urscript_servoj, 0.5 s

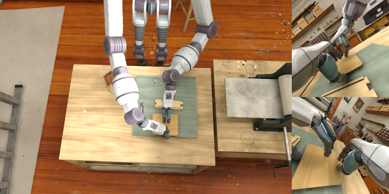R joints 58 -1 -34 42 72 -54 -65, 841 156 48, 11 29 -95, 32 90 30, 15, tips 22 41 153, 30 76 155, 6 76 154. L joints 19 23 -29 101 -23 -45 52, 727 165 51, 54 4 -84, -84 -5 -54, 66, tips 22 -16 153, 30 -102 155, 6 -103 155. Torso joints 560. Base. Camera 1197 116 1636, -34 -5 -94, -11 99 -2
servoj([1.0126, -0.0261, -0.5981, 0.7338, 1.2553, -0.9349, -1.1287]) # right
rq_move(224) # right
set_thumb([0.022, 0.041, 0.153]) # right
set_index([0.030, 0.076, 0.155]) # right
set_middle([0.006, 0.076, 0.154]) # right
servoj([0.3367, 0.4098, -0.4991, 1.7708, -0.4069, -0.7816, 0.9142]) # left
rq_move(113) # left
set_thumb([0.022, -0.016, 0.153]) # left
set_index([0.030, -0.102, 0.155]) # left
set_middle([0.006, -0.103, 0.155]) # left
set_torso([0.560])
set_base([0.000, 0.000, 0.0000])

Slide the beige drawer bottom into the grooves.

servoj([1.0322, -0.0257, -0.6510, 0.6777, 1.3273, -0.8974, -1.1711]) # right
rq_move(222) # right
set_thumb([0.021, 0.039, 0.153]) # right
set_middle([0.006, 0.075, 0.154]) # right
servoj([0.2506, 0.3487, -0.4301, 1.7694, -0.6703, -0.6237, 1.0366]) # left
rq_move(98) # left
set_thumb([0.022, -0.010, 0.153]) # left
set_index([0.030, -0.103, 0.155]) # left
set_torso([0.559])
set_base([0.000, 0.000, -0.0001])
